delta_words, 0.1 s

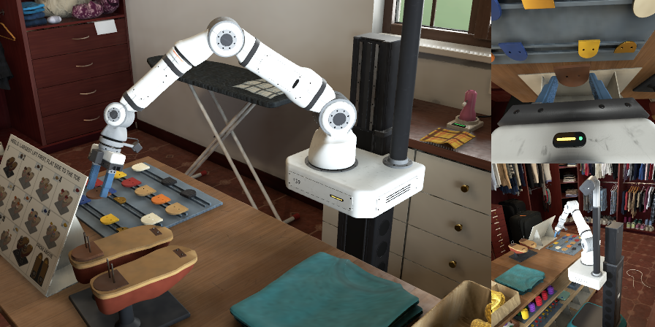R -440 699 1411, -32 90 -30, 71 2 -70, 59. Base. Camera 806, -1 41 91, 100 2 0

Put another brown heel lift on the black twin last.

R right 34 up 32 near 45 ccw 5 tipleft 1 close 10
